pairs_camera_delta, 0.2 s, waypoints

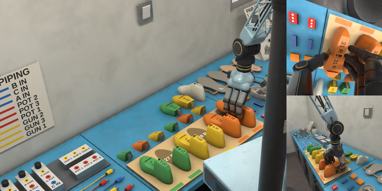R 411 45 1737, 1 86 51, -60 42 -68, 50, tips 0 -32 176, 30 50 178, 0 41 180, -30 41 180. Camera 1067, -9 -85 -53

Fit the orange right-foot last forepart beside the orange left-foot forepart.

position x=+1 y=+8 z=+5 rotation rx=+0.1 ry=-0.1 rz=+0.1 grip=-15 thumb thumb_x=+0 thumb_y=+14 thumb_z=-4 index index_x=+0 index_y=+0 index_z=+0 middle middle_x=+0 middle_y=-12 middle_z=-2 ring ring_x=+0 ring_y=-11 ring_z=-2
